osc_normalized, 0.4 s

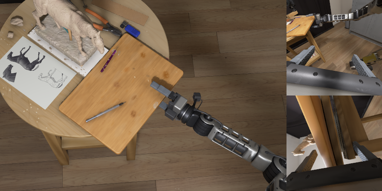R 629 -405 848, 100 9 0, 0 0 -100, 105. L 328 80 939, 10 -90 -43, -95 4 -32, 110. Camera 299 119 2293, 22 -31 -92, -76 -64 4

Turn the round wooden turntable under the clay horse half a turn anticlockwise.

[-0.110, -0.017, 0.003, 0.000, 0.000, 0.000, -0.91, 0.000, 0.000, 0.000, 0.000, 0.000, 0.000, -1.00]
